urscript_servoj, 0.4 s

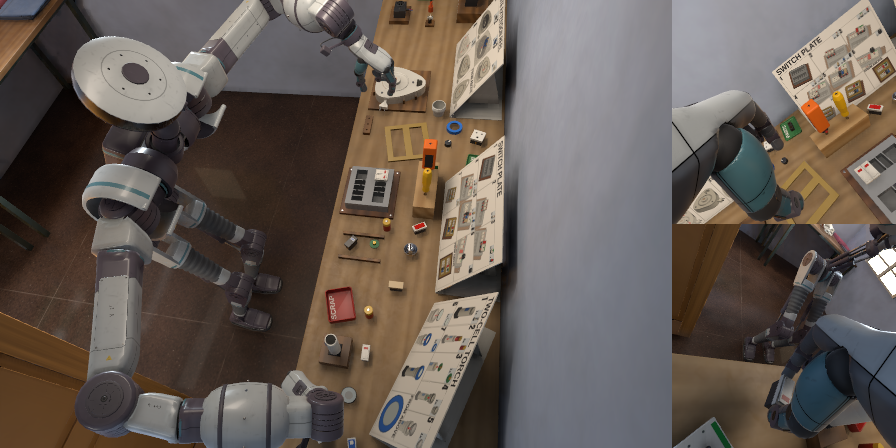R joints 119 74 -106 88 122 -98 -140, 572 -521 80, 8 13 -99, -86 51 0, 22, tips 22 29 153, 22 88 154, 9 55 80. L joints 122 77 -74 122 79 -77 38, 637 349 346, 0 0 -100, -99 14 0, 41, tips 21 -16 153, 21 -100 154, 9 -54 93. Torso joints 432. Base. Camera 845 -699 1335, -21 48 -85, 97 19 -13
servoj([2.0836, 1.2858, -1.8418, 1.5378, 2.1280, -1.7130, -2.4355]) # right
rq_move(207) # right
set_thumb([0.022, 0.029, 0.153]) # right
set_index([0.022, 0.088, 0.154]) # right
set_middle([0.009, 0.055, 0.080]) # right
servoj([2.1373, 1.3481, -1.2939, 2.1327, 1.3875, -1.3452, 0.6638]) # left
rq_move(167) # left
set_thumb([0.021, -0.016, 0.153]) # left
set_index([0.021, -0.100, 0.154]) # left
set_middle([0.009, -0.054, 0.093]) # left
set_torso([0.432])
set_base([0.000, 0.000, 0.0000])

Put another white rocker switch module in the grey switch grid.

servoj([2.1761, 1.2967, -1.8448, 1.5701, 2.1569, -1.7797, -2.3796]) # right
rq_move(239) # right
set_thumb([0.024, 0.052, 0.147]) # right
set_index([0.025, 0.067, 0.149]) # right
set_middle([0.009, 0.055, 0.079]) # right
servoj([2.1397, 1.3488, -1.2920, 2.1321, 1.3897, -1.3468, 0.6623]) # left
rq_move(166) # left
set_index([0.022, -0.101, 0.154]) # left
set_torso([0.431])
set_base([0.000, 0.000, 0.0001])
